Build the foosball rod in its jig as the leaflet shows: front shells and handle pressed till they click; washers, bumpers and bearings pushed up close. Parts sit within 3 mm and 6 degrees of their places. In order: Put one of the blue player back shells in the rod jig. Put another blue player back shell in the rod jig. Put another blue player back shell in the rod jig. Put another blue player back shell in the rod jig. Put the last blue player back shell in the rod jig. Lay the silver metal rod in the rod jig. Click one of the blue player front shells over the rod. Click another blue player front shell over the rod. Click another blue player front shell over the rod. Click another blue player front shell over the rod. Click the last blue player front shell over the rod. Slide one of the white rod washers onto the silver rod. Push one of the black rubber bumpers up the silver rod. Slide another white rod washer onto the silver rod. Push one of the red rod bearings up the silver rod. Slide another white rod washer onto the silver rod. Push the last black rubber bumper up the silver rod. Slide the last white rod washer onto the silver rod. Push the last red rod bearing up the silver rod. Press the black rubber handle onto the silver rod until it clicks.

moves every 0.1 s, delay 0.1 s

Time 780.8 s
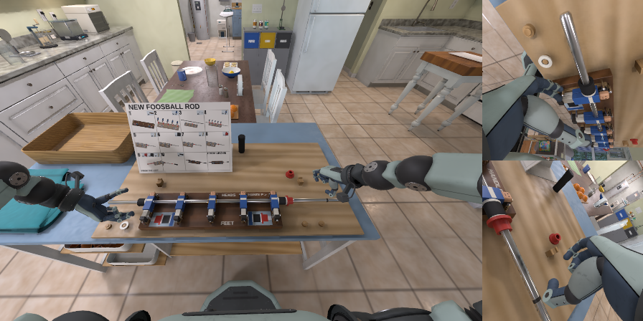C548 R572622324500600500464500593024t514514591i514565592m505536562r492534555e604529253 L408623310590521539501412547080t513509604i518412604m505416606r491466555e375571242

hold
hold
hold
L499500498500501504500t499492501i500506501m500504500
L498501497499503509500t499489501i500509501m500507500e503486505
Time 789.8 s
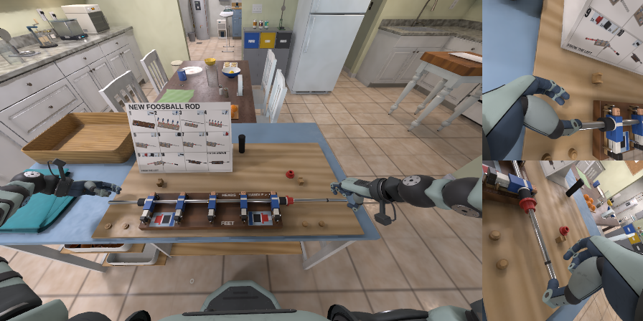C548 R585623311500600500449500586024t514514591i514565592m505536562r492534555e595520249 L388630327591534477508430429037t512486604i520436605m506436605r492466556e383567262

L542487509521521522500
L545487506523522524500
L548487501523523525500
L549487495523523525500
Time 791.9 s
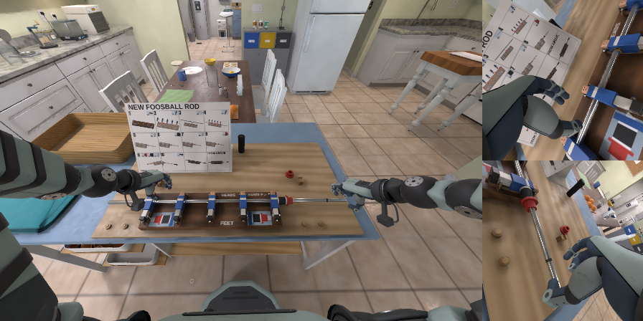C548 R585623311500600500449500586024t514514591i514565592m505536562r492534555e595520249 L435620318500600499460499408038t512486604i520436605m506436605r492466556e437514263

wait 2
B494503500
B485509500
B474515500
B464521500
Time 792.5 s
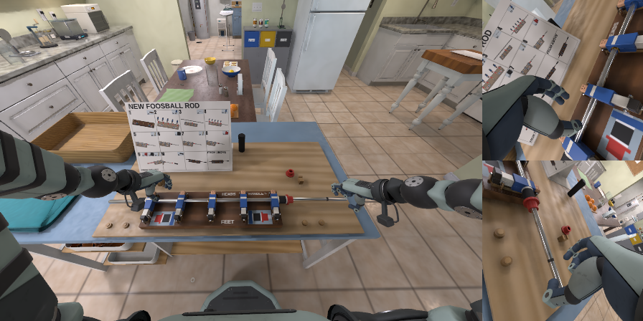C548 R584623310500600499449500586024t514514591i514565592m505536562r492534555e592519245 L435620317499600499460499408038t512486604i520436605m506436605r492466556e435514260

B455526500
B450530500
B445532500
B444533500
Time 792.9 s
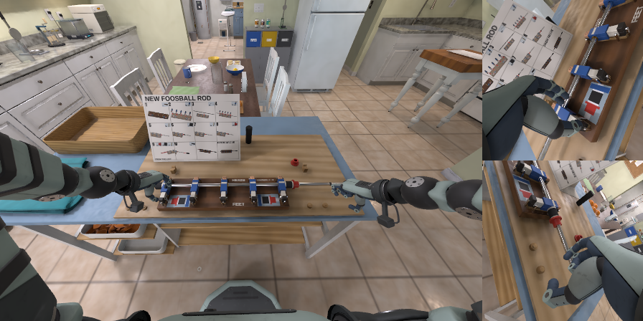C548 R585622310500600500449500586024t514514591i514565592m505536562r492534555e593519245 L435619318500600500460500408038t512486604i520436605m506436605r492466556e435514260

B445532500
B447531500
B452528500
B458524500
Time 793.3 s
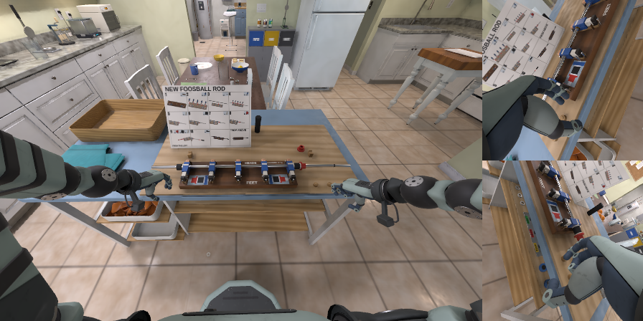C548 R585622311500600500449500586024t514514591i514565592m505536562r492534555e594520247 L436620319500600500460500408038t512486604i520436605m506436605r492466556e436514262

B467519500
B477514500
B489507500
hold
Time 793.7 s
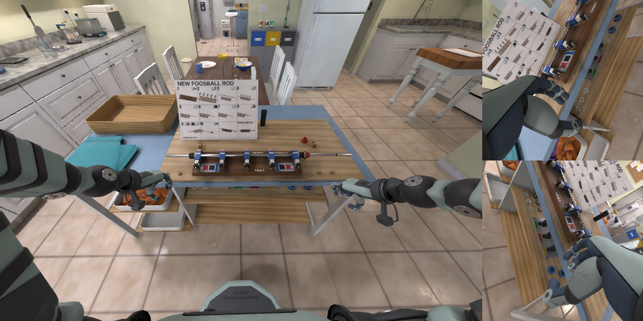C548 R585622312500600500449500586024t514514591i514565592m505536562r492534555e595520251 L436620319500600500460500408038t512486604i520436605m506436605r492466556e438514265

hold
hold
hold
hold
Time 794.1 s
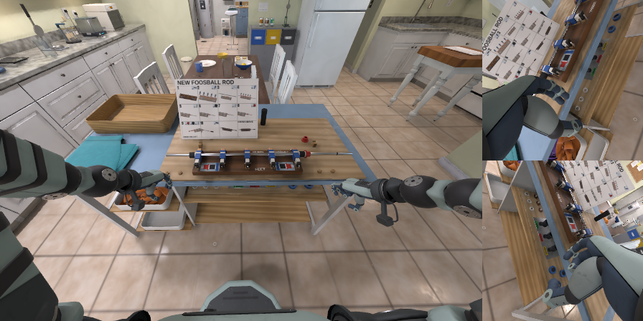C548 R585623311500600500449500586024t514514591i514565592m505536562r492534555e594520248 L435620318500600499460499408038t512486604i520436605m506436605r492466556e437514263

hold
hold
hold
hold
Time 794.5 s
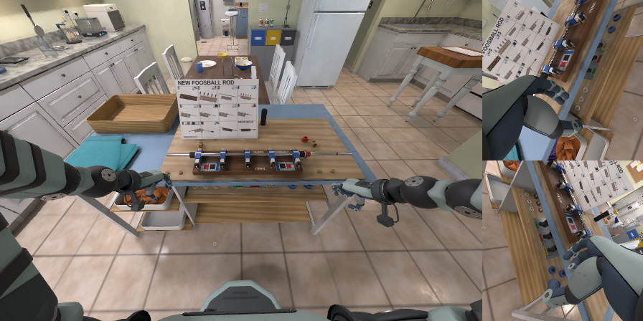C548 R585622311500600500449500586024t514514591i514565592m505536562r492534555e595520249 L435620318500600500460500408038t512486604i520436605m506436605r492466556e437514264

hold
hold
R499501499 L499501499
R499504499e500505501 L499505499e500506501
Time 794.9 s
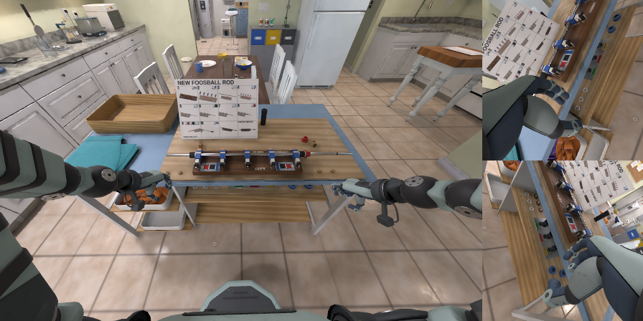C548 R585623311500600500449500586024t514514591i514565592m505536562r492534555e595520249 L435620318500600499460500408038t512486604i520436605m506436605r492466556e437514263

R500508499e500509500 L500508499e500510500
R500511499e499513500 L500511499e501513499
R500513499e500515501 L500514499e501515500
R500517499e500519501 L499518499e500519501
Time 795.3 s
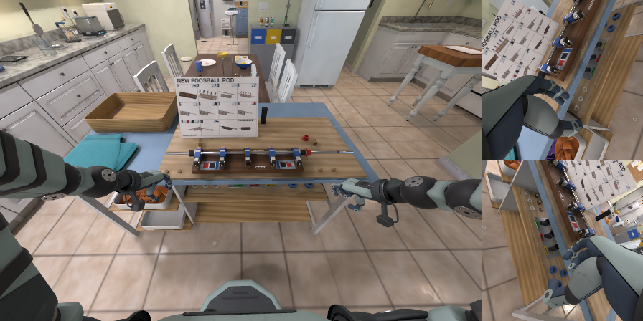C548 R585623311500600500449500586024t514514591i514565592m505536562r492534555e595520249 L435620318500600500460500408038t512486604i520436605m506436605r492466556e437514263

R499520499e500521501 L499520499e500521501
R499524499e501523503 L499523499e499523503
R499526499e503524505 L500526499e498524505
R500524499e502523503 L500524499e498523504
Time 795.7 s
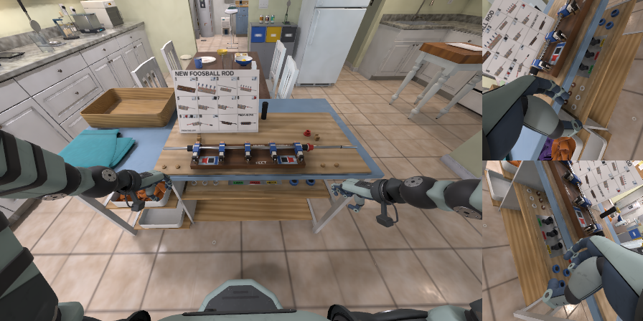C548 R585624311500600500449500586024t514514591i514565592m505536562r492534555e595521250 L435621318500600499460499408038t512486604i520436605m506436605r492466556e437516265

R500520499e500522501 L500521499e500522501
R500519499e500521501 L499520499e500521501
R499520499e501522501 L499521499e500522502
R499521499e501522501 L499521499e500522501
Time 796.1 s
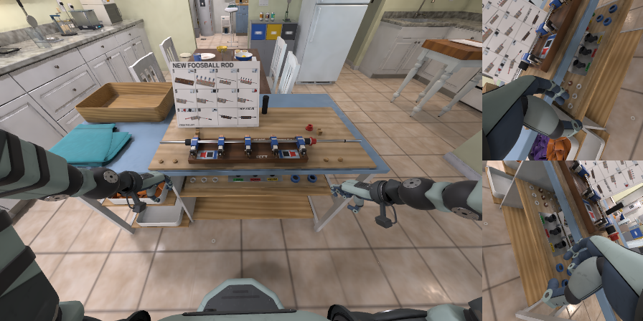C548 R585624311500600500449500586024t514514591i514565592m505536562r492534555e596522250 L435622318500600499460500408038t512486604i520436605m506436605r492466556e436516265

R499521499e500522501 L500521499e500522501
R500519499e499521501 L500519499e500521500
R500520499e500521501 L500520499e500521501
R500520499e500521501 L499520499e500521501
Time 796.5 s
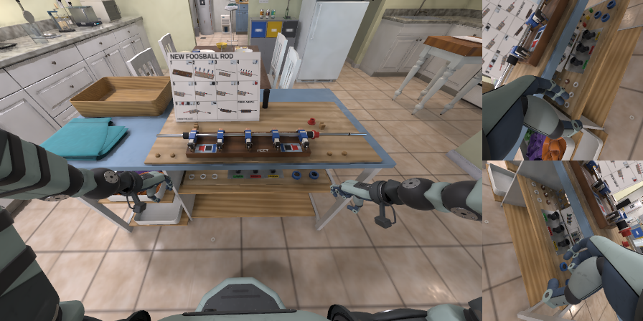C548 R585624311500600500449500586024t514514591i514565592m505536562r492534555e596522250 L435621318500600499460500408038t512486604i520436605m506436605r492466556e436516265

R499520499e499521501 L499520499e500521501
R499518499e499520500 L499519500e501520500
R499520499e500522501 L500521499e500522501
R500520499e500522501 L500521499e500522501
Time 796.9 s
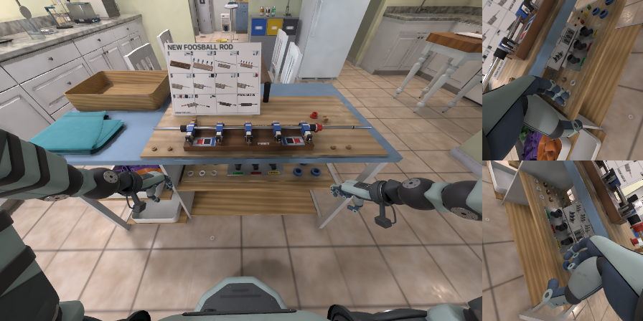C548 R585624311500600500449500586024t514514591i514565592m505536562r492534555e595522250 L435621318500600499460499408038t512486604i520436605m506436605r492466556e436516265

R500520500e500522501 L500520499e500522500
R500520500e500521500 L499519499e501521500
R500521499e501522501 L499521499e500522501
R500521499e500522501 L500522499e500522501
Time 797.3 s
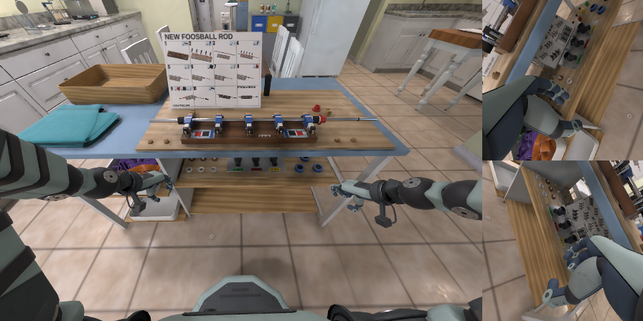C548 R585624311500600500449500586024t514514591i514565592m505536562r492534555e596522250 L435621318500600500460500408038t512486604i520436605m506436605r492466556e436516265

R499522499e500522502 L500522500e499523502
R499521499e500521501 L499521499e500522501
R499519499e500521500 L499520499e500521500
R500519499e499521500 L500519499e501521500
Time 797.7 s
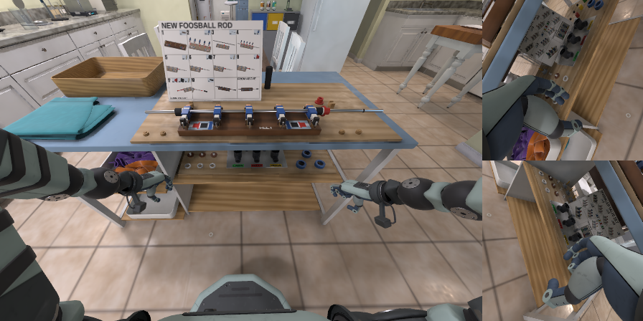C548 R585624311500600500449500586024t514514591i514565592m505536562r492534555e595522250 L435622318500600499460499408038t512486604i520436605m506436605r492466556e436516265

R500521499e500522501 L500521499e500522501
R500522499e501522502 L500522500e500522502
R500520500e500521501 L500521499e500521501
R500520500e500521501 L499520499e500521500
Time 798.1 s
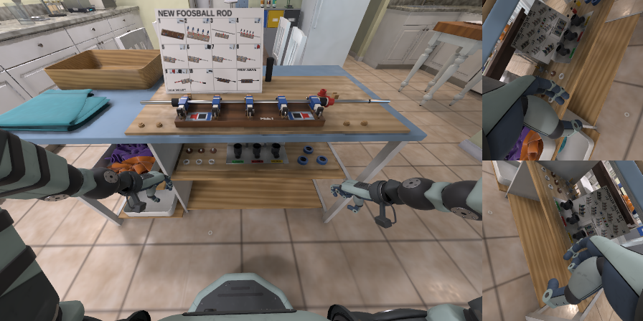C548 R585625311500600500449500586024t514514591i514565592m505536562r492534555e596522250 L436622318500600500460500408038t512486604i520436605m506436605r492466556e436516265

R499520499e500522501 L499520499e500522500
R499520499e500521500 L500521500e500522501
R500519499e500521500 L500520500e500521500
R500521499e500522501 L499521499e500522501
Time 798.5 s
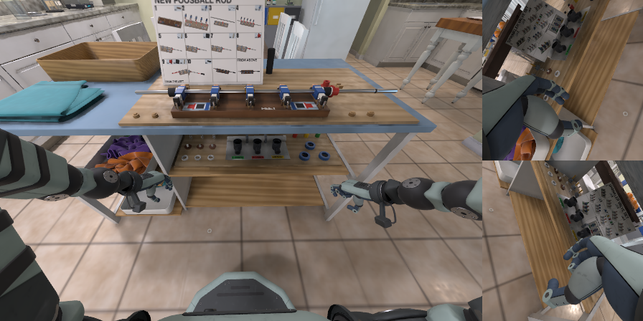C548 R585624311500600500449500586024t514514591i514565592m505536562r492534555e595521250 L435621318500600500460500408038t512486604i520436605m506436605r492466556e436515265

R500521499e500522501 L499521499e500522501
R499521499e500522501 L500521499e501522500
R499520500e500521500 L500520499e500521500
R500520500e500521501 L500521499e500521501
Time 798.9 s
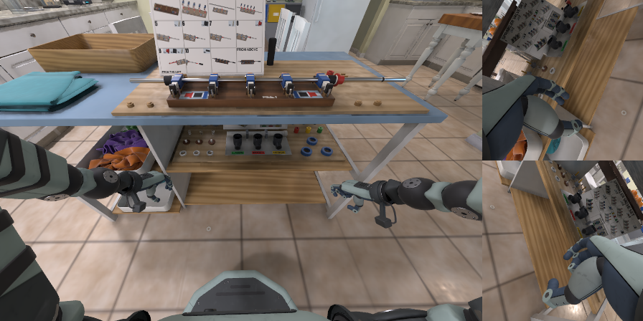C548 R585624311500600500449500586024t514514591i514565592m505536562r492534555e595522250 L435621318500600499460499408038t512486604i520436605m506436605r492466556e437516265

R500520499e500521501 L500521499e500522501
R500519499e499520500 L500519500e501521500
R500517499e499520499 L499517500e501520498
R500514500e497518497 L499514499e502518496
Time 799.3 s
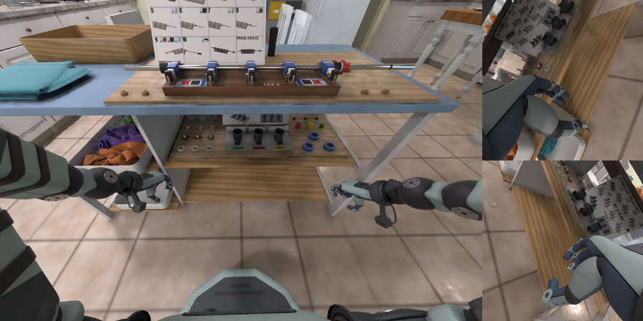C548 R585624311500600500449500586024t514514591i514565592m505536562r492534555e595520250 L436621318500600499460499408038t512486604i520436605m506436605r492466556e437515265

R500511500e498514498 L500511499e502514497
R499508499e499509500 L500508499e501510500
R500504499e500505501 L500505500e499505502
hold
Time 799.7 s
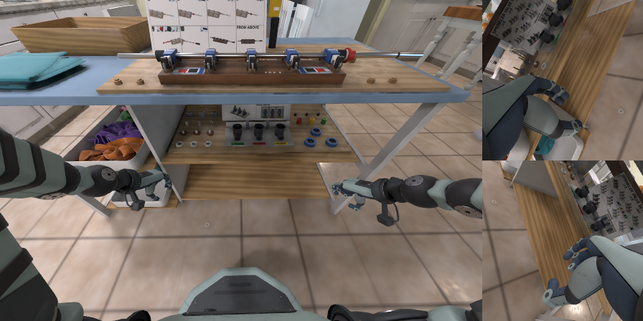C548 R585622311500600500449500586024t514514591i514565592m505536562r492534555e594520249 L435619318500600500460500408038t512486604i520436605m506436605r492466556e437514264

hold
hold
R499501499 L499501499
R499505499e500505501 L499505499e500505501
R499511500e500512501 L500511499e501512501
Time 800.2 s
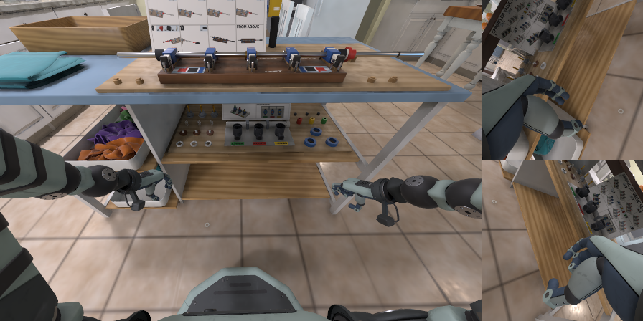C548 R585623311500600500449500586024t514514591i514565592m505536562r492534555e595520249 L435620319500600500460500408038t512486604i520436605m506436605r492466556e437515264

R500517500e500518501 L500517499e501518500
R500522500e501522502 L500522500e499522502
R500526499e503525504 L500527500e497525505
R500526499e503524504 L500526500e498524505
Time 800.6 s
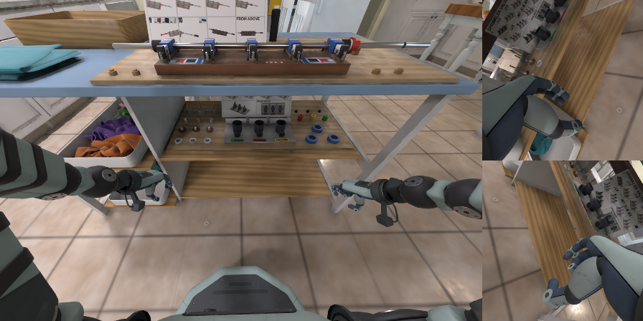C548 R585623311500600500449500586024t514514591i514565592m505536562r492534555e595521250 L435620319500600499460499408038t512486604i520436605m506436605r492466556e437516265

R500521499e501522501 L499521499e500522501
R500519499e500521500 L499519499e501521500
R500519500e500521501 L500520499e500521500
R499521500e500522502 L500521500e500522501
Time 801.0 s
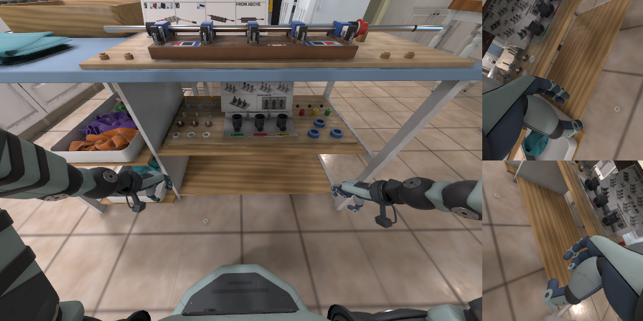C548 R585624311500600500449500586024t514514591i514565592m505536562r492534555e595522250 L435621319500600500460500408038t512486604i520436605m506436605r492466556e436516265

R499521500e500521501 L500521500e500521501
R500520499e500521501 L500521499e500522501
R500519499e500521500 L500520499e500521500
R500520499e500521500 L499520499e500521500
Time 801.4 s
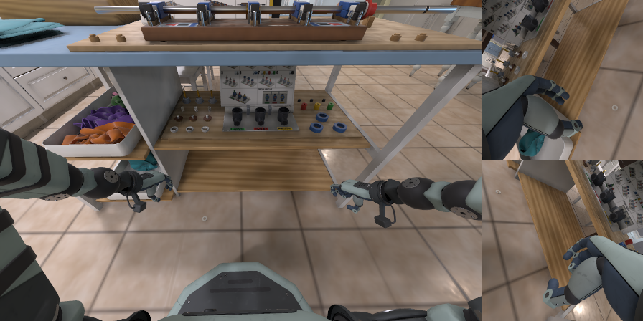C548 R585624311500600500449500586024t514514591i514565592m505536562r492534555e595521250 L435621318500600499460500408038t512486604i520436605m506436605r492466556e436515265

R500520500e500521500 L499520500e500521500
R500520500e500521501 L500520500e500521500
R499519500e500521500 L500519500e501521500
R499516499e498519498 L500516499e502519497
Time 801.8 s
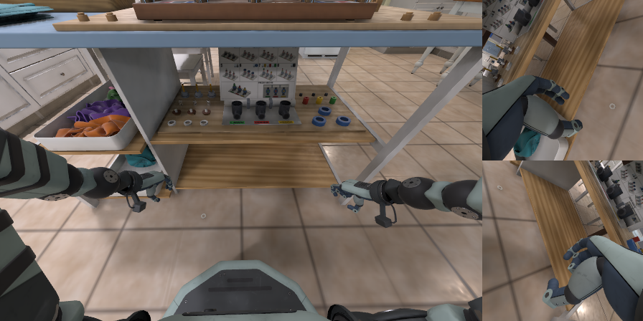C548 R585624311500600500449500586024t514514591i514565592m505536562r492534555e595520250 L435621319500600499460499408038t512486604i520436605m506436605r492466556e436515265

R500510499e497514497 L500510499e502514496
L500504499e501507498
R500500500
hold
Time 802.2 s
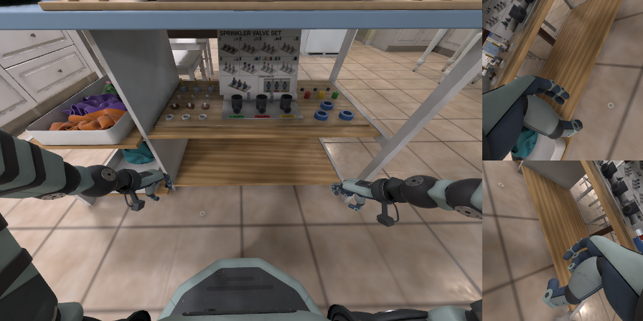C548 R585622311500600500449500586024t514514591i514565592m505536562r492534555e594519249 L435619318500600500460500408038t512486604i520436605m506436605r492466556e437514264

hold
hold
hold
Lt500503501i499495501m499504498
Lt500511501i497487501m499515489
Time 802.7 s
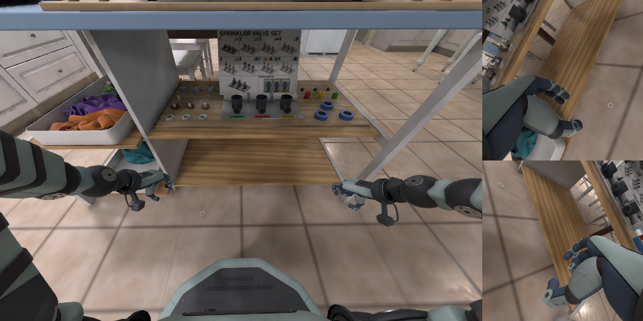C548 R585622311500600500449500586024t514514591i514565592m505536562r492534555e595520249 L435620318500600500460500408038t512487604i520435606m505436605r492466556e437514264

Lt500519500i496481500m499525474
Lt500520499i495483499m500522466
Lt500515498i495487497m501513472
hold
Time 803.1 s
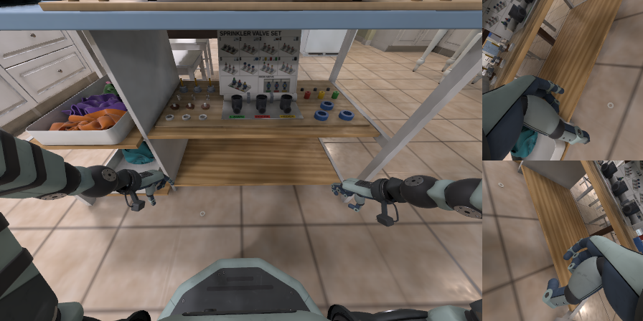C548 R585622311500600500449500586024t514514591i514565592m505536562r492534555e595520249 L435620318500600499460500408057t512507604i514414605m505462571r492466556e437514264

Lm500502494
Lm500500495
Lm500500496
hold
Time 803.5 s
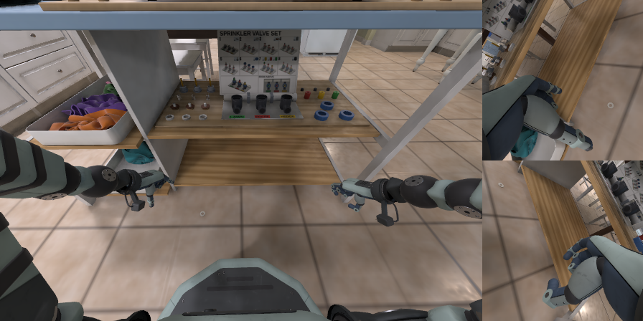C548 R585622311500600500449500586024t514514591i514565592m505536562r492534555e595520249 L435620318500600499460500408059t512510603i512414605m505463563r492466556e437514264

hold
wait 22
L501507502t500496501i500501500
L502516505t500492501i500505501
L504529509500499500500t500490497i500508497
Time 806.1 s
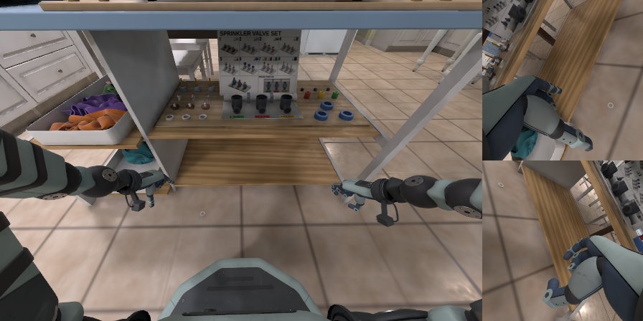C548 R585623311500600500449500586024t514514591i514565592m505536562r492534555e595520249 L436622319500600499460499408056t512508604i513415605m505463562r492466556e436516267

L506540512t500488491i500508492
L508550516500498500500t500489487i500507489
L509555517501498500500t500490489i500506488
L509557517501498500500t500493493i500507492
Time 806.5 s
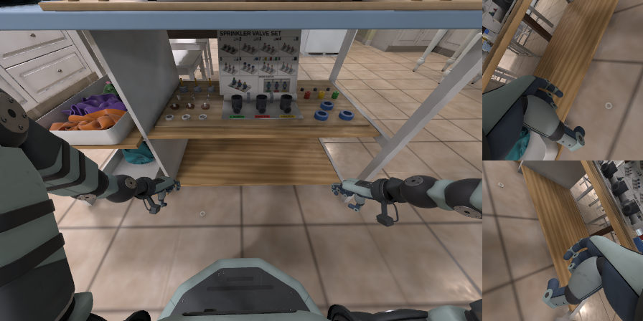C548 R585623311500600500449500586024t514514591i514565592m505536562r492534555e595520249 L439640325500600499462499408035t513494595i513427598m505463562r492466556e434530284

L509557517t500497497i500504495
L509557518501499500500t501497499i501504498
L509558518501498500500i500501500
L509556517t500497500i500503500m500500499r500500499
